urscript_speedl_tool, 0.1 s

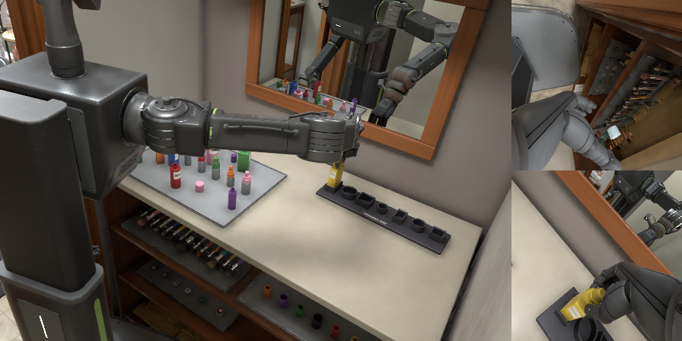R 310 688 1099, -1 100 -2, 41 2 91, 21, tips 13 24 104, 20 58 105, 5 56 105, -8 34 52, -17 33 47. L -426 907 940, 90 -22 37, -25 -97 3, 81, tips 13 10 103, 18 -89 104, 3 -90 105, -11 -90 102, -24 -88 86. Base. Camera 1621, 4 56 83, 100 -8 0

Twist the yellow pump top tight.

speedl(in_tool([-0.003, 0.002, -0.002, -0.04, 0.05, 1.90]), a=5) # right
rq_move(237) # right
set_thumb([0.000, 0.000, 0.000]) # right
set_index([0.000, 0.000, 0.000]) # right
set_middle([0.000, 0.000, 0.000]) # right
set_ring([0.001, -0.001, -0.011]) # right
set_little([-0.002, 0.001, -0.011]) # right
speedl(in_tool([0.000, 0.000, 0.000, 0.00, 0.00, 0.00]), a=5) # left
rq_move(0) # left
set_thumb([0.000, 0.000, 0.000]) # left
set_index([0.000, 0.000, 0.000]) # left
set_middle([0.000, 0.000, 0.000]) # left
set_ring([0.000, 0.000, 0.000]) # left
set_little([0.000, 0.000, 0.000]) # left
set_base([0.000, 0.000, 0.00])
